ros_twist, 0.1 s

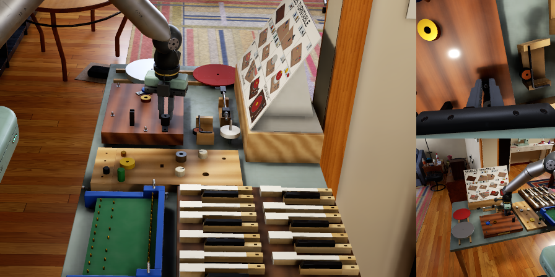R 520 268 825, 0 0 -100, 98 -17 0, 13. Base. Camera 544 -1274 1673, 5 86 -51, 100 -3 5

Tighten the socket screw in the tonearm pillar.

twist: {linear: {x: -0.005, y: -0.002, z: -0.001}, angular: {x: 0.00, y: 0.00, z: 0.80}}
gripper: {position: 0.013}
cmd_vel: {linear: {x: 0.000, y: 0.000}, angular: {z: 0.00}}
